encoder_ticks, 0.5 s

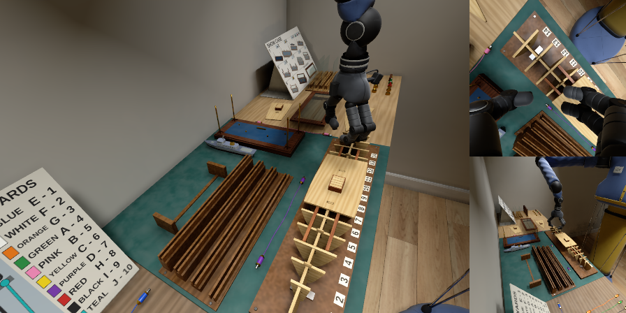R joints 87 51 -119 127 -65 -20 40, 520 -273 138, 0 1 -100, -52 85 0, 47, tips 0 -36 158, 15 35 160, -15 34 160. Torso joints 866. Base. Camera 571 337 509, 34 -73 -59, -93 -34 -12
3039,2633,696,3490,1307,1824,2504,47,0,-36,158,15,35,160,-15,34,160,866,0,0,2048

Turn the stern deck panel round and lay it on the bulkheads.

3081,2793,655,3455,1333,1856,1918,48,0,-35,159,15,34,160,-15,34,160,867,0,0,2048
